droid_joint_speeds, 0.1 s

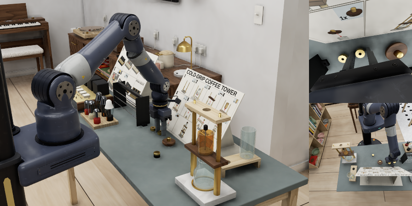R joints -6 71 69 0 40 14, 585 55 17, 0 0 -100, -15 -99 0, 36. Torso joints 573. Base. Camera -497 -1098 762, 63 69 -36, 73 -68 -2

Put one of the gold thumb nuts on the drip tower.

[-0.01, 0.00, 0.01, -0.01, 0.01, 0.02, 0.73, 0.000, 0.000, 0.000, 0.00]
